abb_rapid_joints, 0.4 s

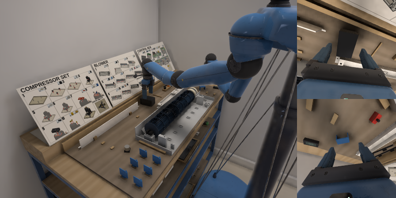R joints 34 9 123 -3 -111 10, 431 -464 91, 26 -23 -94, 71 71 2, 74. L joints -23 57 41 0 -98 -149, 675 -31 89, 0 0 -100, 15 -99 0, 88. Torso joints 625. Base. Camera -1 940 666, 50 -73 -46, -83 -56 -2
T_ROB_R: MoveAbsJ [33.8,8.6,123.2,-3.0,-111.5,9.7], vmax, fine, tool0;
T_ROB_R: g_MoveTo 73.9;
T_ROB_L: MoveAbsJ [-22.5,57.1,41.3,-0.1,-98.3,-149.0], vmax, fine, tool0;
T_ROB_L: g_MoveTo 88.0;
Set_torso [624.9];
Set_base [0.0,0.0,0.0];

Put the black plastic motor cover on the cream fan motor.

T_ROB_L: MoveAbsJ [-22.5,56.9,39.8,-0.1,-96.7,-149.1], vmax, fine, tool0;
